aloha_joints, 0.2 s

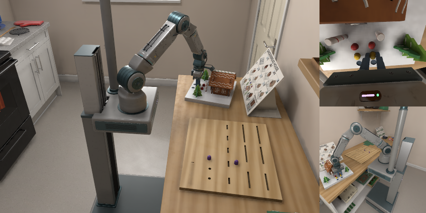R joints -44 49 9 95 -12 37 74, 404 425 43, 0 0 -100, -24 -97 0, 18. Torso joints 602. Base. Camera 359 -1272 984, -10 83 -55, 99 11 -1
[-0.773, 0.853, 0.165, 1.663, -0.207, 0.644, 1.288, 0.16, 0.602, 0.000, 0.000, 0.000]

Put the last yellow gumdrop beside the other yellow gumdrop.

[-0.774, 0.856, 0.164, 1.663, -0.207, 0.640, 1.288, 0.14, 0.602, 0.000, 0.000, 0.000]
